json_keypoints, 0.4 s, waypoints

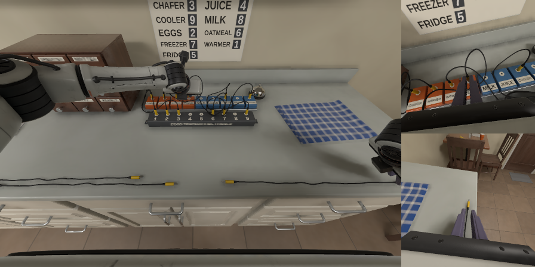R 316 -579 49, 0 -70 -71, -100 1 0, 17. L 702 56 68, 71 -6 -70, -8 -100 0, 9. Base. Head 0 50. Camera 147 0 449, 64 0 -77, 0 -100 0
{"right": {"points": [316.4, -494.3, 133.9, 334.2, -578.9, 48.7, 297.5, -578.6, 48.6]}, "left": {"points": [616.7, 62.7, 151.6, 700.9, 41.6, 67.6, 703.3, 70.2, 67.6]}, "base": [0.0, 0.0, 0.000], "head": [-0.001, 0.873]}

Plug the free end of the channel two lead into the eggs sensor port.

{"right": {"points": [316.4, -494.2, 133.9, 334.2, -578.8, 48.7, 297.5, -578.5, 48.6]}, "left": {"points": [616.7, 62.8, 148.6, 701.3, 45.8, 64.6, 702.9, 66.1, 64.6]}, "base": [-0.1, 0.0, 0.000]}
